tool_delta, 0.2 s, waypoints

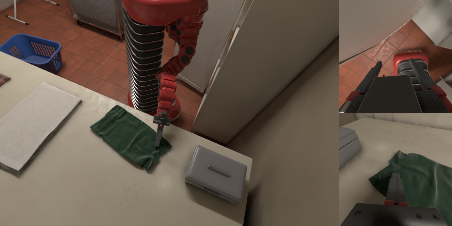R 40 828 333, -13 55 -82, -99 2 17, 0. L 335 1053 1437, 0 100 0, 38 0 -92, 80. Camera 1750, 10 84 53, 99 -12 0

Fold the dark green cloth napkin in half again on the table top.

R497500503500500500501 L500500500
